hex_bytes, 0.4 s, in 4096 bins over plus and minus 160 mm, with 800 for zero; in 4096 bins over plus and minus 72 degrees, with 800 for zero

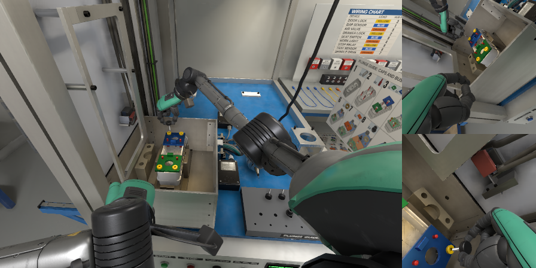R -124 413 631, -2 98 22, -100 -1 -4, 8, tips 15 30 124, 16 63 126, 7 45 63, -10 43 56, -22 42 51. L -128 365 199, -35 93 7, 4 9 -100, 0, tips 33 -78 95, 29 -110 121, 5 -40 64, -10 -37 59, -22 -38 54. Base. Head -36 36. Camera 1438, 1 60 80, 100 -2 0

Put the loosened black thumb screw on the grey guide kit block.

A2953A63A7D98BF89FFFF7FA7F28077F880E8018017FF80D8037FD8117FA80080D800800800800800800FFF800800800800800800800800800800800800800800800800800800800800
